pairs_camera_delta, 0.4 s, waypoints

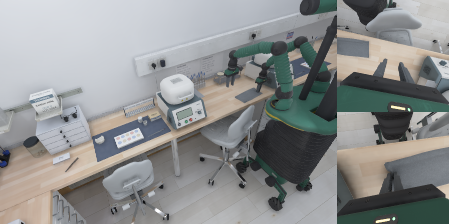R 899 -212 1860, 3 80 61, -85 34 -40, 9. L 519 -230 1564, 10 77 63, -90 35 -28, 39. Base. Camera 1115, -10 -77 -63

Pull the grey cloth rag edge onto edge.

R: position x=-6 y=+6 z=+0 rotation rx=+0.1 ry=+0.1 rz=+0.3 grip=-5 | L: position x=+0 y=+0 z=+0 | base forward=+1 left=+0 turn_left=+0.0
